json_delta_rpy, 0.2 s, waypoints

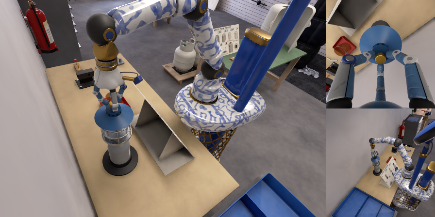R 558 99 399, 0 0 -100, 87 49 0, 31, tips 0 -24 146, 20 12 147, -20 12 147. Base. Camera 616 558 839, -35 -61 -71, -91 40 10

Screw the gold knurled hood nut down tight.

{"arm": {"position": {"x": -0.1, "y": 0.0, "z": 0.1}, "grip": 0.16, "thumb": {"thumb_x": 0.0, "thumb_y": 5.0, "thumb_z": 0.0}, "index": {"index_x": -4.0, "index_y": -3.0, "index_z": 0.0}, "middle": {"middle_x": 4.0, "middle_y": -2.0, "middle_z": 0.0}}, "base": {"forward": 0.2, "left": 0.3, "turn_left": 0.0}}
